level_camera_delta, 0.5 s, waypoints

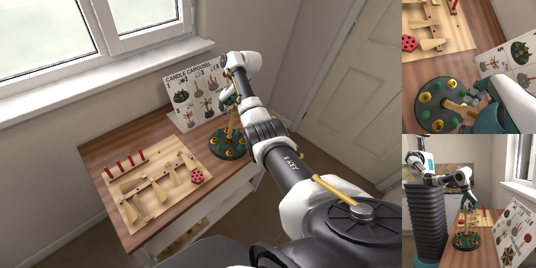R 136 561 613, 36 93 -10, -89 38 25, 35, tips 15 22 125, 24 72 125, 6 72 125, -10 40 66, -21 39 59. Base. Head -28 49. Camera 1560, 0 75 66, 100 0 0

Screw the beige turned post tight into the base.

R500497500503370488501t500500500i500500500m500501500r500500500l500500500 B500501500
